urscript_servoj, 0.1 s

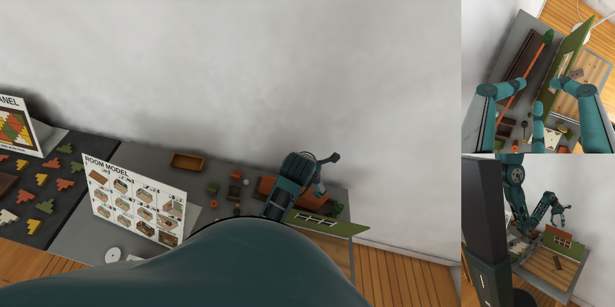R joints 16 9 132 -7 -96 157, 422 -163 235, 0 -35 -94, -100 6 -3, 48, tips 0 -32 152, 28 16 152, -28 16 152. Torso joints 766. Base. Camera 99 18 848, 54 13 -83, 24 -97 0
servoj([0.2812, 0.1605, 2.2985, -0.1199, -1.6710, 2.7330])
rq_move(173)
set_thumb([0.000, -0.032, 0.152])
set_index([0.028, 0.016, 0.152])
set_middle([-0.028, 0.016, 0.152])
set_torso([0.766])
set_base([0.000, 0.000, 0.0000])

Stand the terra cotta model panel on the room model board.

servoj([0.1544, 0.2226, 2.2259, -0.2643, -1.6845, 2.7980])
set_index([0.027, 0.016, 0.152])
set_middle([-0.027, 0.016, 0.152])
